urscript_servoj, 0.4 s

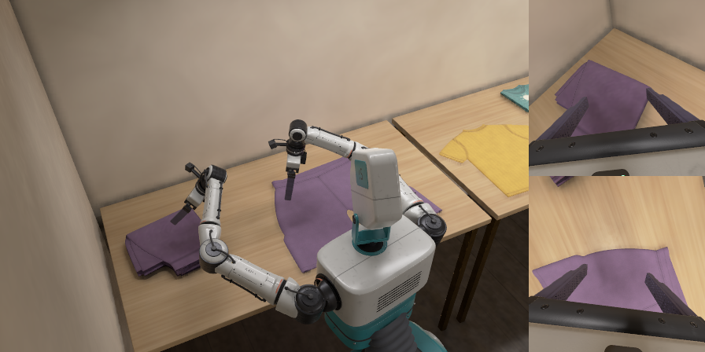R joints 101 11 -71 60 89 -105 0, 564 -52 958, 9 11 -99, 78 -63 0, 128. L joints 105 34 -91 68 63 -88 68, 690 337 958, 50 36 -79, 58 -81 0, 128. Torso joints 207. Base. Camera -641 748 2278, 65 -38 -66, -54 -84 -6
servoj([1.7587, 0.1910, -1.2399, 1.0471, 1.5568, -1.8367, -0.0066]) # right
rq_move(0) # right
servoj([1.8265, 0.5880, -1.5809, 1.1881, 1.0992, -1.5317, 1.1832]) # left
rq_move(0) # left
set_torso([0.207])
set_base([0.000, 0.000, 0.0000])

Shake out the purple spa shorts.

servoj([1.7585, 0.1942, -1.2391, 1.0524, 1.5576, -1.8383, -0.0044]) # right
servoj([1.8277, 0.5849, -1.5803, 1.1867, 1.0984, -1.5331, 1.1843]) # left
set_base([0.000, 0.000, -0.2212])
